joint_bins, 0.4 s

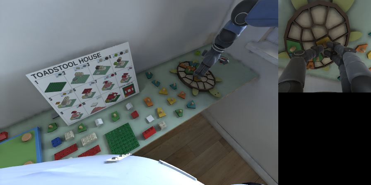R joints 110 43 -119 109 -64 13 -4, 730 -226 52, -2 14 -99, -93 36 7, 2, tips 0 -14 177, 15 13 179, -15 8 177. Torso joints 606. Base. Camera 127 10 611, 56 13 -82, 22 -97 -1

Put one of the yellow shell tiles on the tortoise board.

129 127 125 128 131 128 128 0 128 128 128 128 128 128 128 128 128 128 128 128 128
